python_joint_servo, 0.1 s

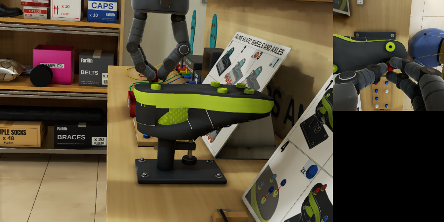R joints 152 31 -116 117 -75 50 -7, 571 -121 214, 0 0 -100, -100 5 0, 0, tips 0 -13 176, 15 11 177, -15 6 176. Torso joints 327. Base. Camera 473 -968 359, 14 96 -26, 99 -13 7
arm.servo_j([2.646, 0.540, -2.024, 2.042, -1.310, 0.866, -0.116])
arm.gripper.move(0.000)
arm.move_thumb(0.000, -0.013, 0.176)
arm.move_index(0.015, 0.011, 0.177)
arm.move_middle(-0.015, 0.006, 0.176)
torso.move(0.327)
base.move(0.000, 0.000, 0.000)

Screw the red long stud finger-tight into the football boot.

arm.servo_j([2.627, 0.543, -1.996, 2.041, -1.349, 0.863, 0.299])
arm.move_thumb(0.000, -0.004, 0.173)
arm.move_index(0.015, 0.008, 0.176)
torso.move(0.326)
